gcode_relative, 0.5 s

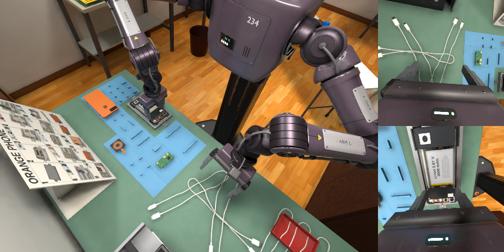R 370 -175 38, 0 0 -100, -100 -2 0, 71. L 451 223 126, 40 -15 -91, -3 -99 15, 110. Base. Camera 676 269 719, -43 -35 -83, -69 72 6

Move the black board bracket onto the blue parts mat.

T1 G91 G1 X-0.1 Y-0.8 Z9.2 A0.0 B0.0 C0.0 S61.8
